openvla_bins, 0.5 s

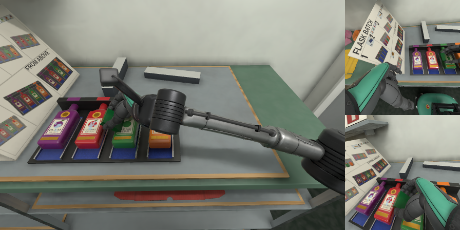R -164 5 427, -74 48 47, -2 -72 69, 44, tips 16 17 124, 21 76 126, 4 76 125, -13 76 121, -28 73 110. L -391 27 226, 47 72 52, 37 38 -85, 59, tips 15 3 125, 15 -96 126, 6 -44 74, -10 -40 66, -21 -39 59. Base. Head -1 35. Camera 393, 0 -71 -71

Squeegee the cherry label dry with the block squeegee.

119 128 128 128 128 128 77 128 128 128 128 128 128 128 128 128 128 128 128 128 128 128 128 128 128 128 128 128 156 128 128 128 128 128 128 128 128 128 128 128 128 128 128 128 128 128 128 128 128
